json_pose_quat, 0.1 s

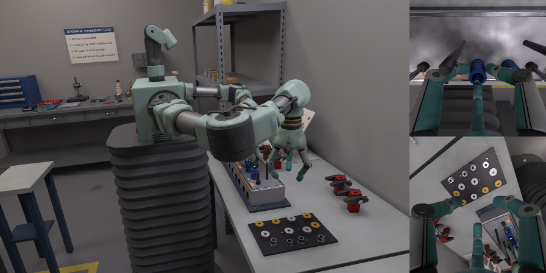R 390 -395 235, 0 0 -100, -50 87 0, 59, tips 0 -38 146, 32 19 146, -32 19 146. L 376 -77 121, 0 0 -100, 50 -87 0, 31, tips 0 24 146, 20 -12 146, -19 -11 146. Base. Camera 34 -1056 625, 15 93 -34, 98 -18 -6
{"right": {"position": [0.390, -0.395, 0.235], "rotation": [0.001, -0.257, 0.966, 0.001], "gripper": 0.059, "thumb": [0.000, -0.038, 0.146], "index": [0.032, 0.019, 0.146], "middle": [-0.032, 0.019, 0.146]}, "left": {"position": [0.376, -0.077, 0.121], "rotation": [0.001, -0.967, -0.257, -0.002], "gripper": 0.031, "thumb": [0.000, 0.024, 0.146], "index": [0.020, -0.012, 0.146], "middle": [-0.019, -0.011, 0.146]}, "base": [0.000, 0.000, 0.000]}

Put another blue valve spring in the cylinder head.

{"right": {"index": [0.033, 0.019, 0.147]}, "left": {"gripper": 0.040, "thumb": [0.000, 0.028, 0.146], "index": [0.025, -0.014, 0.146], "middle": [-0.023, -0.014, 0.146]}}
